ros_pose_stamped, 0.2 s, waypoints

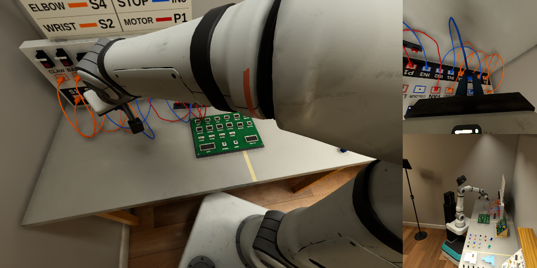R 211 508 165, 28 54 -79, -88 47 1, 11. Base. Head 21 56. Camera -10 175 498, 52 20 -83, 36 -93 0
pose: {position: {x: 0.2112, y: 0.5077, z: 0.1647}, orientation: {x: -0.486, y: 0.812, z: 0.171, w: 0.273}}
gripper: {position: 0.0109}
base: {forward: 0.0000, left: 0.0000, turn_left: 0.000}
head: {pan: 0.365, tilt: 0.976}

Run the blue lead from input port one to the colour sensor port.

pose: {position: {x: 0.2594, y: 0.4888, z: 0.1729}, orientation: {x: -0.414, y: 0.850, z: 0.147, w: 0.291}}
gripper: {position: 0.0000}
base: {forward: 0.0001, left: 0.0001, turn_left: 0.000}
head: {pan: 0.364, tilt: 0.976}
